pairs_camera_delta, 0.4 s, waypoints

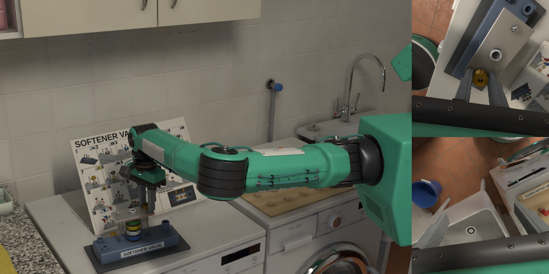R 807 -20 1882, -2 93 36, -97 8 -25, 110. L -167 194 1482, -1 93 37, -76 -25 60, 25. Base. Camera 869, 2 -93 -37

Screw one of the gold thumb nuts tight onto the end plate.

R: position x=+0 y=+0 z=+0 rotation rx=+0.1 ry=+0.0 rz=+0.0 | L: position x=+0 y=+1 z=+0 rotation rx=-0.6 ry=+47.6 rz=+19.4 grip=-13 | base forward=+0 left=+0 turn_left=+0.0
